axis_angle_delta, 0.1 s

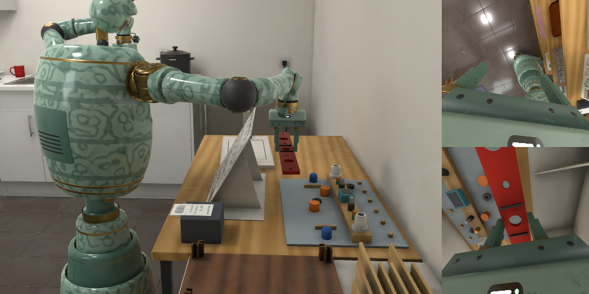R 356 -525 189, 0 1 -100, -58 81 1, 48. L 394 295 369, 0 0 -100, 0 -100 0, 110. Base. Camera -854 -1261 609, 74 61 -28, 64 -77 -2

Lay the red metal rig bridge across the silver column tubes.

right position: 0.8 1.6 4.3; rotation: 0.01 0.05 1.00 0.5; gripper: 3.8
left position: 0.0 0.0 0.0
base: 0.0 0.0 0.0
